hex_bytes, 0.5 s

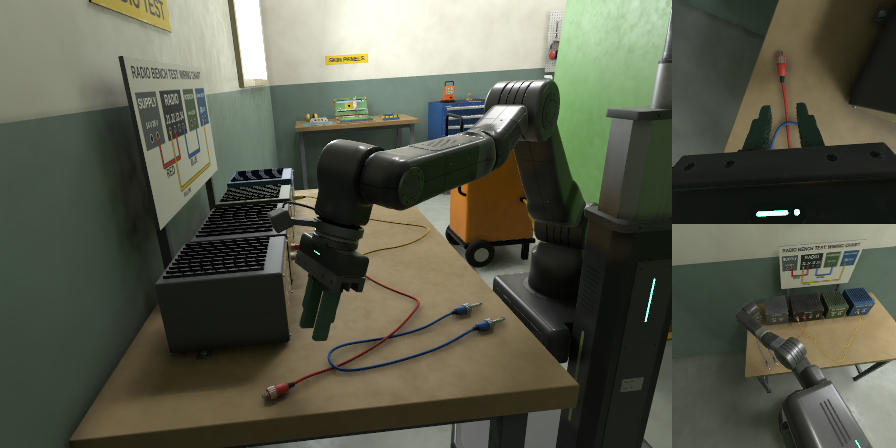R -51 326 505, -29 94 -17, -52 -1 85, 28. Base. Camera 414, -2 33 94, 100 6 0

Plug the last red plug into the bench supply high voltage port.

9CB7FBA1D8228027A4BF7800800800
